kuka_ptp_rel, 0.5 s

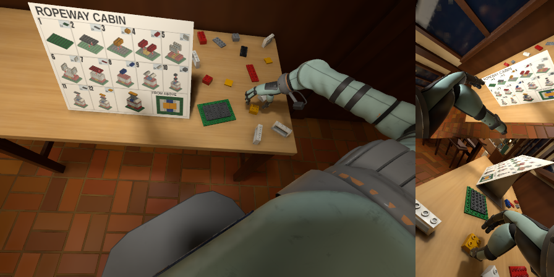R joints -11 71 5 104 111 -56 -33, 384 -436 747, 0 1 -100, 73 68 1, 46, tips 12 10 104, 18 69 105, 4 68 105. L joints 149 49 -94 100 130 -94 109, 467 3 1179, 0 0 -100, -100 0 0, 81, tips 13 10 103, 18 -89 104, 3 -90 105. Torso joints 184. Base. Head -30 55. Camera 154 -38 1279, 32 -29 -90, -49 -87 10

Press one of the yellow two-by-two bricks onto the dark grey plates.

R: PTP_REL {A1 0.63, A2 -0.72, A3 -0.48, A4 -1.77, A5 1.41, A6 -1.50, A7 -2.93}
R: GRIP(45.4)
